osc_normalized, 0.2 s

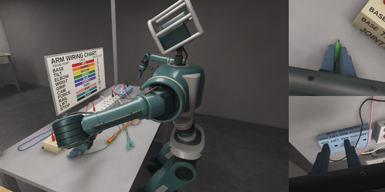R 446 -581 193, 34 0 -94, 0 100 0, 30. L 465 292 17, 58 29 -76, 45 -89 0, 13. Base. Camera -63 753 598, 30 -87 -39, -94 -33 3

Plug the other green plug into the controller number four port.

[0.000, 0.000, 0.000, 0.000, 0.000, 0.000, 0.46, -0.028, -0.014, 0.127, -0.025, -0.016, 0.018, 0.99, 0.000, 0.000, 0.000]
